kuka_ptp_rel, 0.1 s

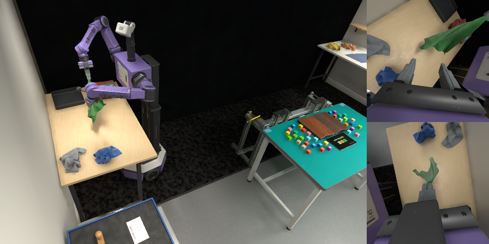R joints 170 21 38 116 11 -60 -30, 389 -21 1222, 5 42 -91, 99 -12 0, 2. L joints 146 66 45 104 115 95 -57, 452 238 1189, -7 -57 -82, -82 -43 37, 60. Torso joints 810. Base. Camera 761 1651 2219, -47 -60 -65, -83 56 8

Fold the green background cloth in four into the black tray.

R: GRIP(0.0)
L: PTP_REL {A1 -1.89, A2 1.12, A3 0.13, A4 -0.45, A5 1.68, A6 -0.71, A7 -4.63}
